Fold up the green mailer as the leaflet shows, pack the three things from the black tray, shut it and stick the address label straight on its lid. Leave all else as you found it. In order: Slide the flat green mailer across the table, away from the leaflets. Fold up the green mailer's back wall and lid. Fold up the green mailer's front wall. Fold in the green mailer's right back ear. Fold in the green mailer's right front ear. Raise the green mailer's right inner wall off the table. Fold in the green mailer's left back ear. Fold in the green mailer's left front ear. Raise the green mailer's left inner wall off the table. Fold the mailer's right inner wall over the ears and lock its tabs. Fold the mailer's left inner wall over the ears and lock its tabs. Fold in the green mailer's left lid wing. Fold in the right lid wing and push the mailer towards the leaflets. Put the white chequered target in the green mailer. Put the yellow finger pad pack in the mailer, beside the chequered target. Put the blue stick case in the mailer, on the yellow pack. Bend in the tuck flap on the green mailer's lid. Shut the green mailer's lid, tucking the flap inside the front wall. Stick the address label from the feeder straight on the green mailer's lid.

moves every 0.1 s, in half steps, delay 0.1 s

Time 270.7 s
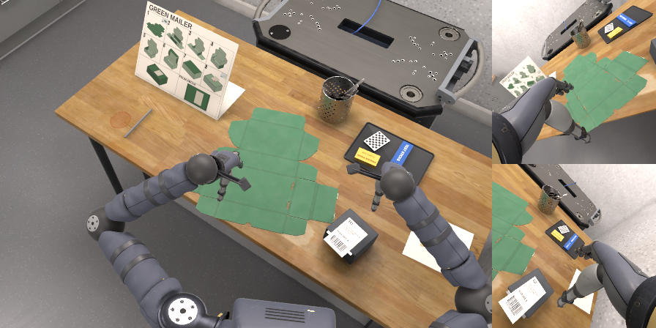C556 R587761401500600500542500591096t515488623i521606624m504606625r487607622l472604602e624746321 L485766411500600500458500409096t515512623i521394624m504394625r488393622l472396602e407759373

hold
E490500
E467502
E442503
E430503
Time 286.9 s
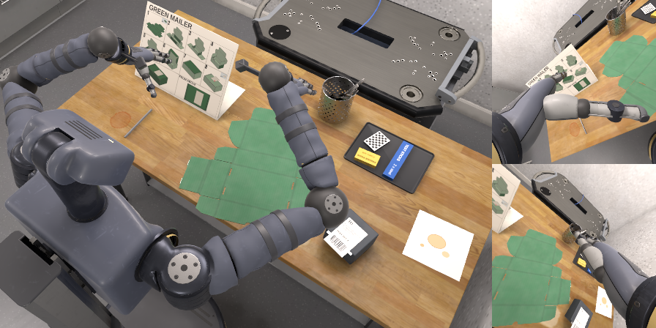C556 R523738449496600492552509585028t556604574i527640601m504653602r482645597l461621587e541717362 L425741478495600492445491417096t606517571i526360601m504345600r482355597l462377585e341726464

R537592473486484508500t501500500l500501499e513538466 L541590465486490508500t507495488
R539594472486484508500i500503496l500501499e511534467 L544590466486492508500t506495488i500496495
R542594472484486509500 L545590467486492508500t505496486i501496495
R542596472483486507500 L545590467484492509500t504497484i501496495
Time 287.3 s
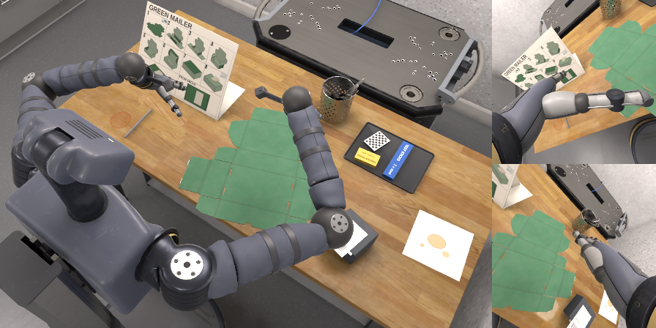C556 R531758443491598480541522588029t558603574i527640601m504653602r482645597l460623586e544725354 L434761470490597480452478415096t615508557i526358599m504345600r482355597l462377585e352735467

R540594474485486506500t498501500l500500499 L545588467484490509500t504496486
R539594472485486506500 L544590466486490508500t503496490e551540495
R539594472484486505500 L544590466485492506500t502497491
R539594472484486505500t501500500l499500500 L545588467485492506500t501500490
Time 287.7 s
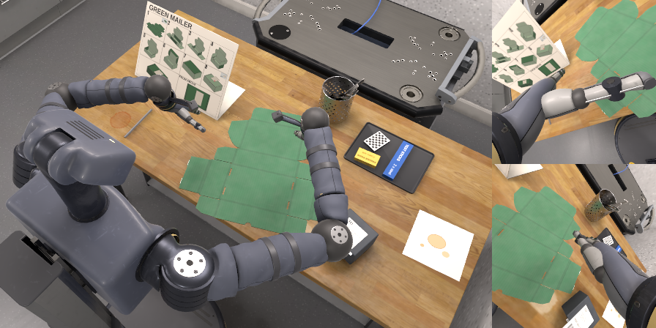C556 R540779436488593466530536589028t556604574i526640601m504653602r482645597l461622587e544733351 L444781462485593468460464415096t621500541i527354594m504345600r482355597l462377585e363745467

R537594473484486504500l499500500 L544590468485490506500i500501501
R537592476485486503500t499500500l500500499 L541590471486492505500
R531592478487488502500l500502498 L535588473486492505500i500501502
R524586482488490501500l500502497 L528584477490494503500i500502502
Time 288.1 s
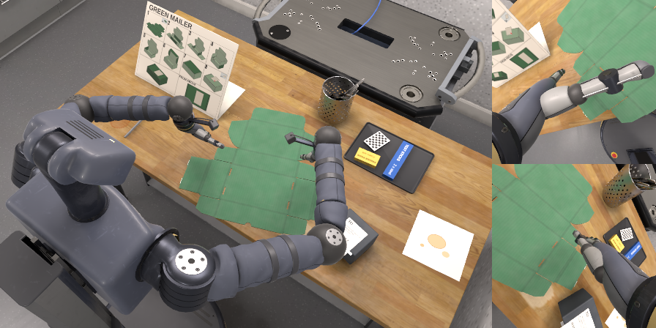C556 R548800430489588454519548586028t557604574i526640601m504653602r482645597l460621588e541740352 L454800455482588456468452418096t623496533i527355595m504345600r482355597l462377585e374755463

R518578487491494501500l500501498e483522517 L520574483494496502500
R510546493497496500500 L509544491i500498497
R503514498 L503514498i500496495
L500500500
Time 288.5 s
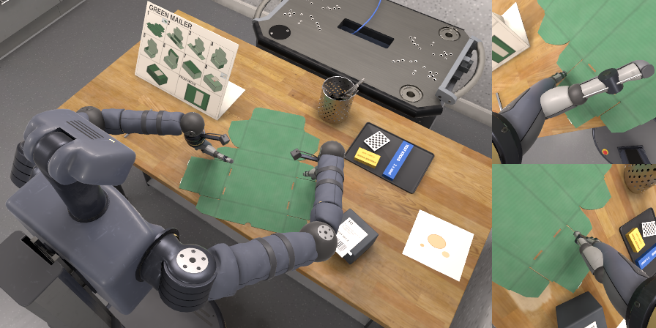C556 R553815427491585447514553583028t555604574i526640601m504653602r482645597l460622585e538745356 L458815451482585450472447420096t623496533i527358599m504345600r482355597l462377585e379762459

Li500496495
Li500498497
hold
R499506498 L500506500i500501501
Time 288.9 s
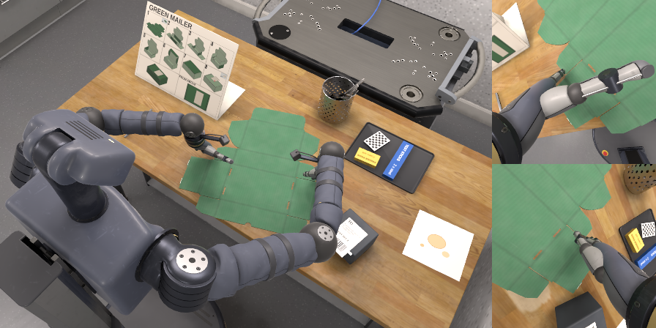C556 R553815427492585448514553584028t555604574i526640601m504653602r482645597l460623585e538745356 L458816451482585450471447420096t623496533i527354594m504345600r482355597l462377585e379762459

R499518496 L500516497i500502503
R500526493 L501526494
R500528493500502500500 L500528493i500502502
R501522494 L499522496i500499499
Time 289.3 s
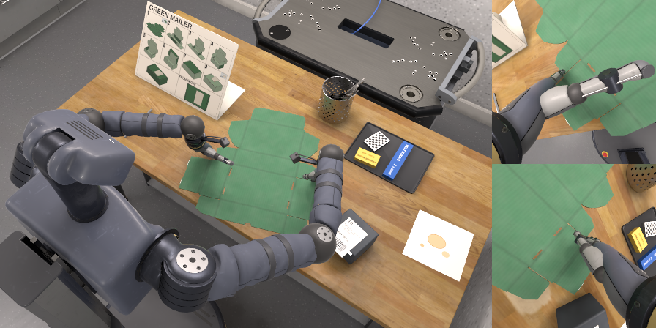C556 R553819426492585448514553584028t555604574i526640601m504653602r482645597l460623585e538747355 L459819451482585451471447420096t623496533i527355596m504345600r482355597l462377585e379764458

Rm500499501 L499514498498500501500i500500499m500497496
R502514499m500499502 L500512500m501496494
Li500501501m501496494e500496503
Rm499498503
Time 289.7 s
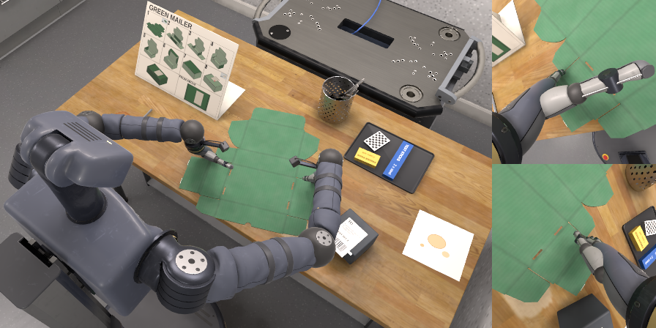C556 R553820425492586450515550585029t555604574i526640601m505655600r482645597l460623585e538748354 L459821449483586452471449419096t623496533i527356596m504340594r482355597l462377585e379765457

Lm501501502
Rm498499502 Lm501505507
R496512495 L502504499i500501501m501508512
R489510491m498498502 L506504491m501509513
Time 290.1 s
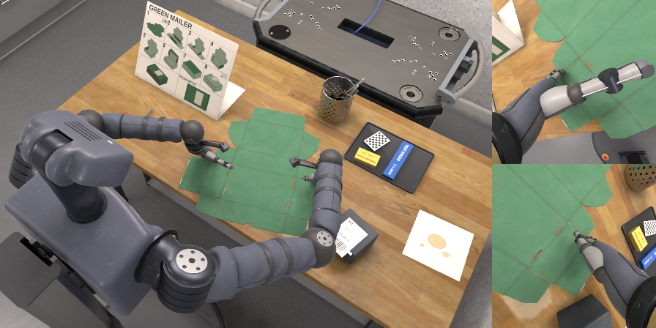C556 R553820425492587451515550585029t555604574i526640601m505654601r482645597l460623585e538748353 L459821450483586452471449419096t623496533i527357597m505339592r482355597l462377585e379764458

R481510484m499497503 L501504487494502502500m500509512
R472510478492504503500 L486506491494506502500m501509513
R464508474492508503500m503495506 L472508495494508502500i500499499m501507509
R456506470492510503500m504495506 L467508499492510503500m500504505
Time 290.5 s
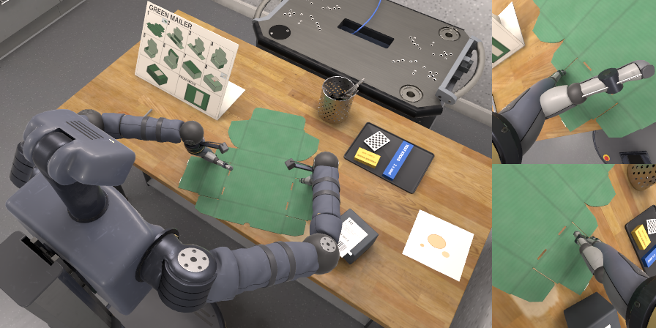C556 R548821423491587451517550585030t555604574i526640601m501657597r482645597l460623585e539748350 L458821449482587453469450419096t623497533i527357598m506343597r482355597l462377585e378764458

R451508466492510503500m504494507 L466508500494510505500m497506507
R447508464492510503500m505493508 L464508501494510505500m494505507
R444508464492510503500m506493508e507500473 L462508503492510503500m492507508
R443508462492510503500 L458508503492510503500m492508509
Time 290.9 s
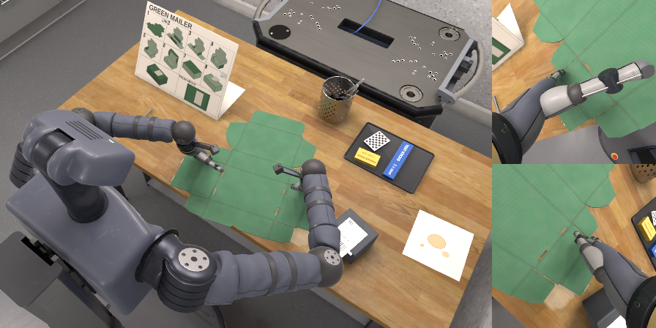C556 R538820416487587452524550583030t555604574i526640601m501656598r482645597l460623585e541749342 L451821449478587455462450422096t623497532i527356597m505343598r482355597l462377585e372763458

R441508463494512505500m507493508 L455508503494510505500
R441508463494512505500 L455508503494510505500m497509509
R441508463492510503500m505493508 L458510503494512505500m501509510
R441508463492510503500 L458510503494512505500m504510510
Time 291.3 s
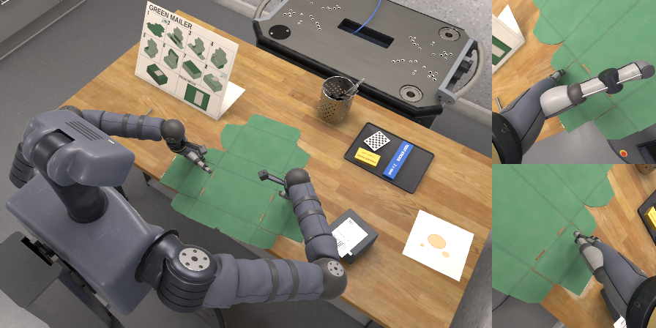C556 R527820409482587453532550581030t555604574i526641601m505656598r482645597l460623585e542750335 L443820450475587457455450426096t623497532i527356597m501345600r482355597l462377585e364761459

R440508465494512505500m503493509 L455510503494512505500m506510511
R440508465492512506500m504492509 L456510500492512506500m507511511
R438508466492510506500m504490511 L456510500492512506500m505510510
R437508464494508505500 L457510499492512506500m501511511
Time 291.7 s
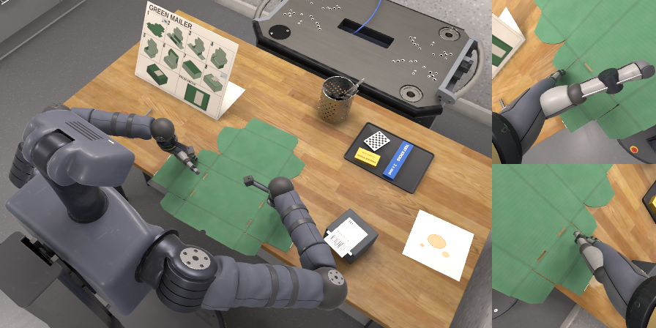C556 R515820402478587455540550577030t555604574i526641601m503656599r482645597l460623585e542751330 L435820452471587461449451430096t623497532i527356597m508346601r482355597l462377585e356758459

R450508472494506505500m505490511 L463510497492510506500m496510510
R472508485492502506500m506490510 Lm492510510
Rm506490510 L490510497m489509509
R495510496 Lm489509509
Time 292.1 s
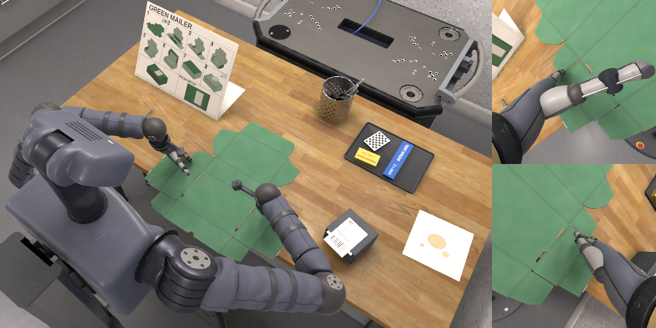C556 R507820398476587457544550575029t555604574i526641601m504654601r482645597l460623585e542753328 L430820452469587462444451433096t623497532i527356597m506347602r482355597l462377585e350756458

Lm489508508
R499502496 L494502502m491507507
R510482497e507484503 L495484506m495505504
R508468494494494505500e510476497 L493474515497504502500m502499499
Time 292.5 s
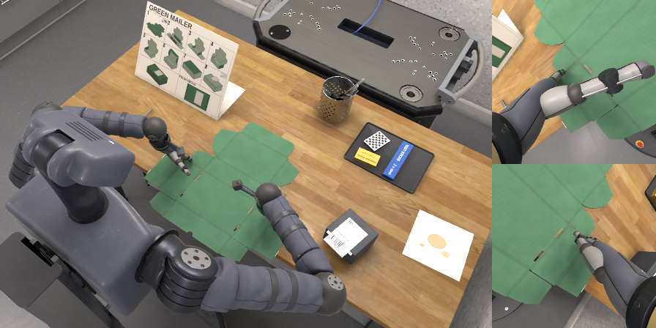C556 R508819398475586456543550575027t555604574i526641601m508651605r482645597l460623585e542753328 L429819452468587462444450434096t623497532i527356597m497350606r482355597l462377585e351756458

R487460485501486502500m500498502 L484474526505522494500m509496495
R462462475507478500500m496506494 L474482536511538485500m507495495
R450472472510476497500m496508492 L473490542513542481500
R446486473512476499500m497506493 L480500547512542479500
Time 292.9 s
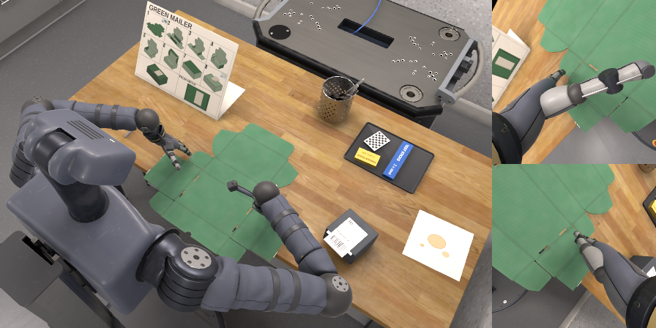C556 R504812394481588456534548581026t555604574i526641600m507649607r482645597l460623585e543749325 L426815459468591473429458444096t623497532i527356597m504347602r482355597l462377585e345751458

R443496472513474498500 L486508552511542477500
R441504469514472499500m499501499 L494514556508542477500
R437508467514472499500 L498522558505544476500
R435512468516472498500 L503526562502544476500
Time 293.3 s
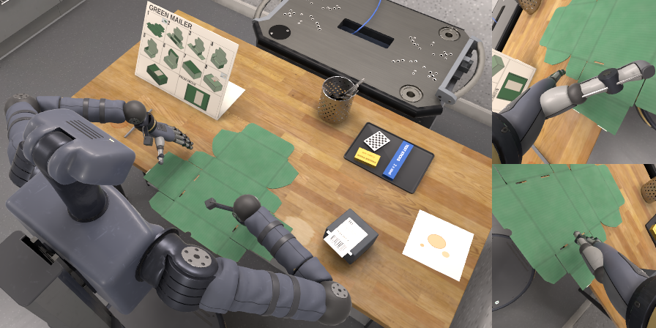C556 R491811388490592463517539591028t555604574i526641600m505653602r482645597l460623585e543750321 L424817471477597488409475468096t623497532i527356597m504346602r482355597l462377585e336745456

R433516469516472498500 L505528565502542476500
R438518468514474499500e490520490 L506528567504542475500
R442520471514474499500e489520491 L505530565504544475500
R447526474513476498500e486526491 L508532566502544476500
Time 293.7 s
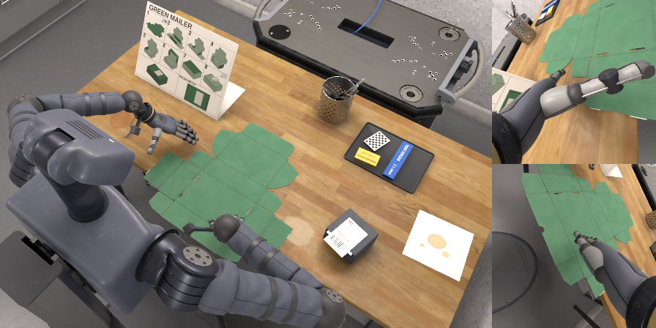C556 R478815382498596473498527596028t555604574i526641600m504653602r482645597l460623585e541754318 L425824485493600495400493499096t623497532i527356597m504347602r482355597l462377585e337747457

R452532475512480499500 L511536563501542477500
R463532480510484500500 L513538555498538480500
R476530488507490500500 L514536539494530485500
R485528493504494499500 L513532528490522490500
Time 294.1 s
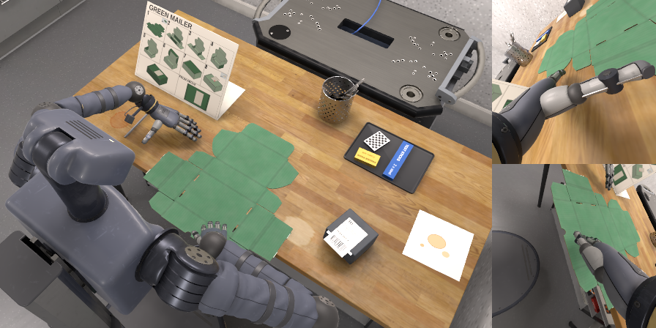C556 R468821378503598481485519597028t555604574i526641600m504653602r482645597l460623585e537760316 L428831498508599493405510528096t623497532i527356597m504347602r482355597l462377585e350756458

R490528493503494500500 L512532526491520491500
R492520496 L510524520494516495500
R496510498 L506512508
hold
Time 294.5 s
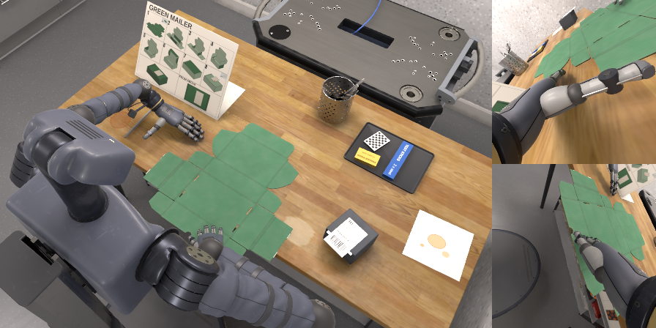C556 R467826377503598483482518597028t555604574i526641600m504653602r482645597l460623585e535763315 L431837502513598485410518540096t623497532i527356597m504347602r482355597l462377585e371761460

R499500498 L496500501500500500500
L496500501500500500500
Ri500503497
R497506500
